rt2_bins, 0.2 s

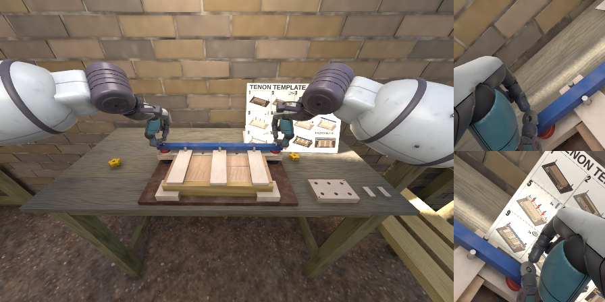R 765 -105 114, 4 1 -100, 97 24 4, 10, tips 25 35 134, 27 76 136, 9 56 81. L 702 330 115, 4 10 -99, -100 -4 -5, 10, tips 24 -35 134, 26 -76 135, 9 -56 81. Camera 263 13 425, 79 12 -60, 15 -99 0

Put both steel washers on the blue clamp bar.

0 128 128 128 128 128 128 255 128 128 128 128 128 128 128 128 128 128 127 128 128 128 128 255 128 128 128 128 128 128 128 128 128
